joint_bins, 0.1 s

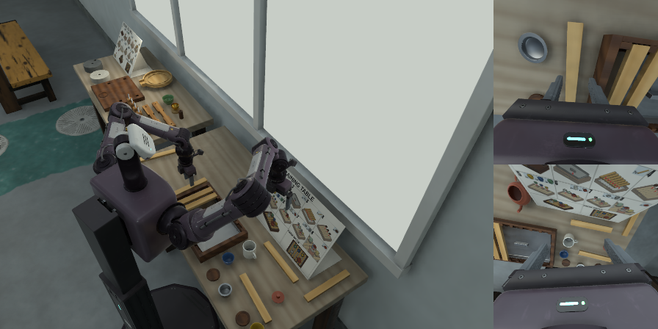R joints -24 141 29 106 -69 41 138, 463 -296 315, 0 0 -100, 0 -100 0, 110. L joints 105 49 -126 107 -63 3 -49, 449 245 65, 0 -1 -100, -25 -97 1, 50. Torso joints 731. Base. Camera -346 -873 1440, 54 49 -69, 67 -75 -1

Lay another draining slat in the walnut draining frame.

128 128 128 128 128 128 128 255 126 128 127 126 130 127 126 116 128 128 128 128
